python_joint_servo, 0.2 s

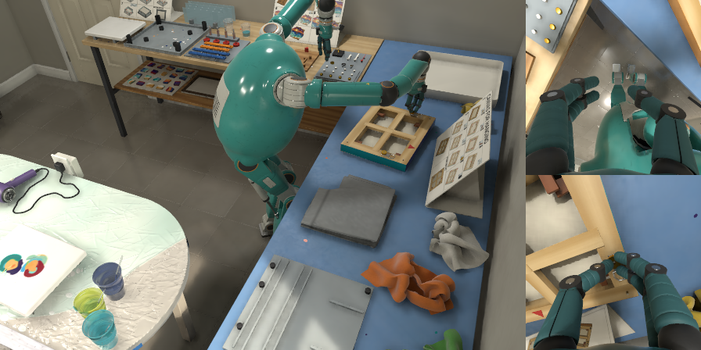R joints 102 40 -68 64 -95 91 -163, 620 -120 867, 0 -1 -100, 88 48 0, 1, tips 0 -8 146, 12 9 148, -12 11 148. L joints 122 71 -57 136 -56 97 7, 293 138 1052, 0 1 -100, -1 -100 -1, 40, tips 0 29 146, 12 -28 147, -12 -28 147. Torso joints 414. Base. Camera -265 -1660 2027, 9 74 -67, 98 -19 -7
right.servo_j([1.788, 0.703, -1.189, 1.118, -1.655, 1.595, -2.851])
right.gripper.move(0.001)
right.move_thumb(0.000, -0.008, 0.146)
right.move_index(0.012, 0.009, 0.148)
right.move_middle(-0.012, 0.011, 0.148)
left.servo_j([2.133, 1.236, -0.996, 2.375, -0.979, 1.691, 0.126])
left.gripper.move(0.040)
left.move_thumb(0.000, 0.029, 0.146)
left.move_index(0.012, -0.028, 0.147)
left.move_middle(-0.012, -0.028, 0.147)
torso.move(0.414)
base.move(0.000, 0.000, 0.000)

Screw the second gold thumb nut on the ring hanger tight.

right.servo_j([1.779, 0.701, -1.187, 1.118, -1.660, 1.590, -2.643])
right.gripper.move(0.000)
right.move_thumb(0.000, 0.011, 0.134)
right.move_index(0.012, -0.009, 0.138)
right.move_middle(-0.012, -0.007, 0.138)
left.servo_j([2.133, 1.236, -0.996, 2.373, -0.979, 1.692, 0.126])
